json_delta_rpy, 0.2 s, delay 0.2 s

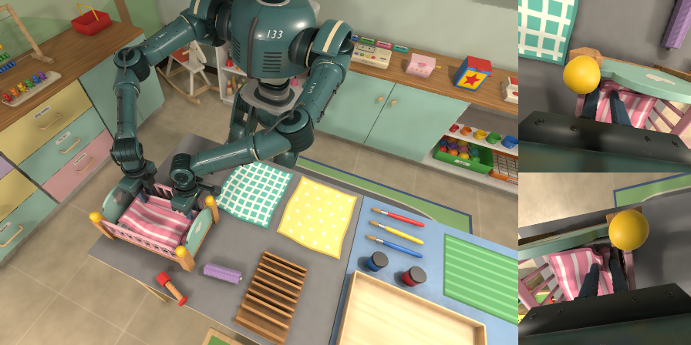R 591 -130 84, 10 1 -99, -98 -17 -10, 21. L 561 36 83, 11 2 -99, 98 17 11, 21. Base. Camera 806 393 846, -52 -27 -81, -50 86 4

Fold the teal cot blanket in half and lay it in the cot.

{"right": {"position": {"x": -2.3, "y": -0.2, "z": 23.1}}, "left": {"position": {"x": -2.3, "y": -0.2, "z": 23.0}}}
